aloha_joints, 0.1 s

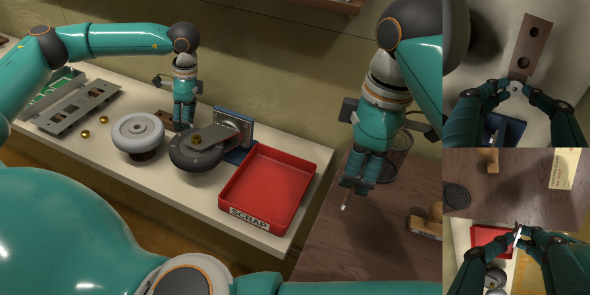R joints 130 100 -61 116 121 -111 -139, 391 -318 227, 1 1 -100, -98 -21 -1, 2, tips 0 -11 145, 12 13 147, -12 4 145. L joints 114 54 -71 90 -85 94 78, 554 113 27, -5 -1 -100, 96 29 -5, 18, tips 0 18 145, 12 -18 146, -12 -17 146. Torso joints 330. Base. Camera -20 -330 624, 63 37 -69, 52 -86 1
[1.992, 0.944, -1.231, 1.564, -1.480, 1.635, 1.362, 0.15, 0.000, 0.018, 0.145, 0.012, -0.018, 0.146, -0.012, -0.017, 0.146, 2.264, 1.754, -1.072, 2.026, 2.109, -1.940, -2.434, 0.02, 0.000, -0.011, 0.145, 0.012, 0.013, 0.147, -0.012, 0.004, 0.145, 0.330, 0.000, 0.000, 0.000]

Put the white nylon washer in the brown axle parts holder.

[1.990, 0.947, -1.231, 1.568, -1.481, 1.634, 1.362, 0.03, 0.000, 0.015, 0.144, 0.012, -0.014, 0.145, -0.012, -0.015, 0.145, 2.265, 1.753, -1.072, 2.026, 2.109, -1.940, -2.434, 0.00, 0.000, 0.003, 0.138, 0.012, 0.000, 0.142, -0.012, -0.006, 0.141, 0.330, 0.000, 0.000, 0.000]
